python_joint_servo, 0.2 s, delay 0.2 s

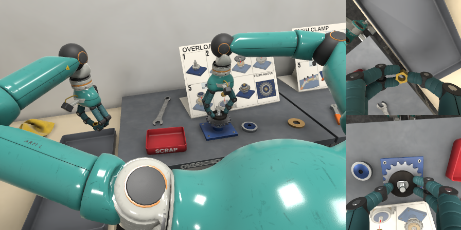R joints 134 52 -81 98 110 -91 -14, 484 -44 91, 0 0 -100, 0 100 0, 37, tips 0 -28 146, 12 26 147, -12 26 147. L joints 140 100 -96 105 -70 97 85, 462 383 113, 0 0 -100, 62 79 0, 10, tips 0 14 129, 12 -13 131, -12 -13 131. Torso joints 354. Base. Camera -152 200 515, 83 -10 -54, -16 -98 -7
right.servo_j([2.335, 0.905, -1.411, 1.716, 1.917, -1.585, -0.249])
right.gripper.move(0.037)
right.move_thumb(0.000, -0.028, 0.146)
right.move_index(0.012, 0.026, 0.147)
right.move_middle(-0.012, 0.026, 0.147)
left.servo_j([2.438, 1.754, -1.671, 1.830, -1.225, 1.688, 1.482])
left.gripper.move(0.010)
left.move_thumb(0.000, 0.014, 0.129)
left.move_index(0.012, -0.013, 0.131)
left.move_middle(-0.012, -0.013, 0.131)
torso.move(0.354)
base.move(0.000, 0.000, 0.000)

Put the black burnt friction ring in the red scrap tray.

right.servo_j([2.377, 0.906, -1.404, 1.680, 1.957, -1.622, -0.268])
right.gripper.move(0.022)
right.move_thumb(0.000, -0.002, 0.137)
right.move_index(0.012, 0.006, 0.141)
right.move_middle(-0.012, 0.007, 0.141)
left.servo_j([2.434, 1.754, -1.674, 1.831, -1.226, 1.682, 1.482])
left.gripper.move(0.000)
left.move_thumb(0.000, 0.011, 0.127)
left.move_index(0.012, -0.012, 0.130)
left.move_middle(-0.012, -0.010, 0.128)
torso.move(0.356)
